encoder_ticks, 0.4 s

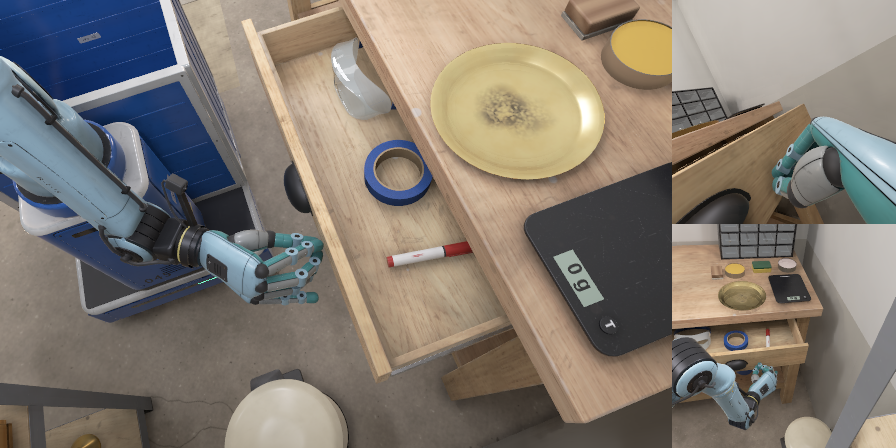R joints -30 -17 70 111 -26 -71 68, 623 389 746, 0 93 -37, 94 12 32, 0, tips 16 46 148, 25 57 149, 5 60 149, -15 61 145, -34 107 130. Camera 869 378 1370, -40 9 -91, 34 94 -6
1702,1859,2850,3313,1749,1245,2824,0,16,46,148,25,57,149,5,60,149,-15,61,145,-34,107,130

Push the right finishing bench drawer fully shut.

1676,1867,2848,3302,1775,1255,2819,0,17,50,147,26,61,149,5,59,148,-15,61,145,-33,107,130
